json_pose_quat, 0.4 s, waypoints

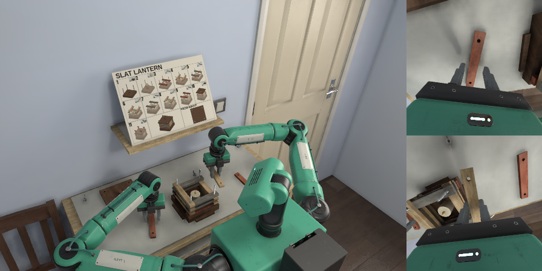R 497 -110 135, -1 0 -100, -20 -98 0, 23. L 483 219 48, 0 0 -100, -38 -93 0, 44. Base. Camera -385 572 1139, 67 -46 -58, -54 -84 4
{"right": {"position": [0.497, -0.110, 0.135], "rotation": [0.001, -0.995, 0.103, 0.003], "gripper": 0.023}, "left": {"position": [0.483, 0.219, 0.048], "rotation": [0.002, 0.981, -0.193, -0.002], "gripper": 0.044}, "base": [0.000, 0.000, 0.000]}

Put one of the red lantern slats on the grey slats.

{"right": {"position": [0.485, -0.057, 0.179], "rotation": [-0.002, -1.000, 0.006, 0.000], "gripper": 0.000}}
